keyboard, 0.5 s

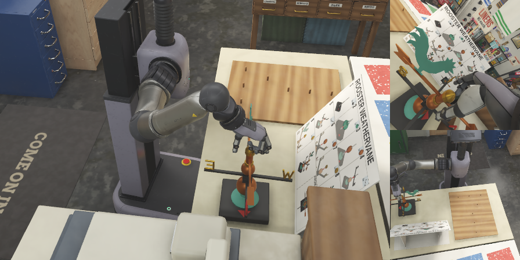R 138 777 773, 0 100 1, 100 0 -9, 55, tips 13 0 105, 16 80 106, 4 54 97, -8 34 56. Base. Camera 1799, -1 67 74, 100 1 0

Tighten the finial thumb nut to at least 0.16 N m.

> z26 thumb 0 -3 -1 index 2 2 -1 middle 1 8 0
